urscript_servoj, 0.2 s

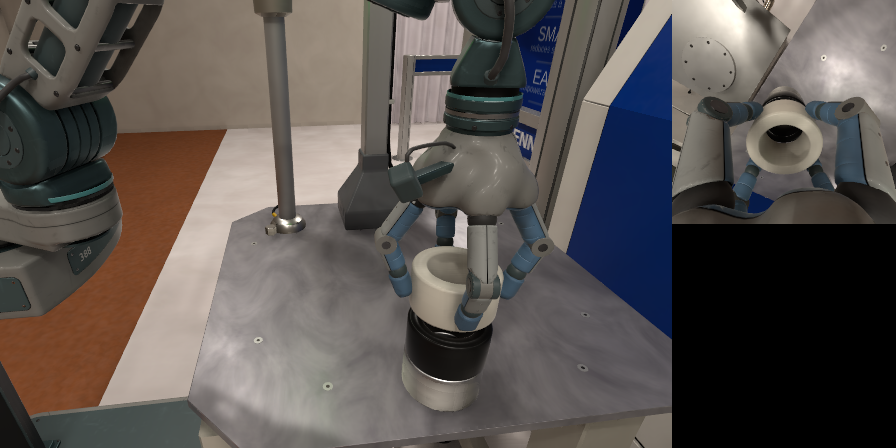R joints 27 -5 36 75 0 69 -101, 640 -245 141, 0 0 -100, 17 98 0, 81, tips 0 -49 157, 50 0 158, 0 51 158, -50 0 157. Torso joints 530. Camera 477 -564 380, 11 88 -45, 99 -13 -1
servoj([0.4686, -0.0952, 0.6302, 1.3092, 0.0027, 1.2004, -1.7709])
rq_move(126)
set_thumb([0.000, -0.049, 0.157])
set_index([0.050, 0.000, 0.158])
set_middle([0.000, 0.051, 0.158])
set_ring([-0.050, 0.000, 0.157])
set_torso([0.530])

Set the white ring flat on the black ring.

servoj([0.4680, -0.0964, 0.6329, 1.3206, 0.0027, 1.1863, -1.7691])
rq_move(149)
set_thumb([0.000, -0.018, 0.146])
set_index([0.002, 0.000, 0.137])
set_middle([0.000, 0.001, 0.136])
set_ring([-0.002, 0.000, 0.137])
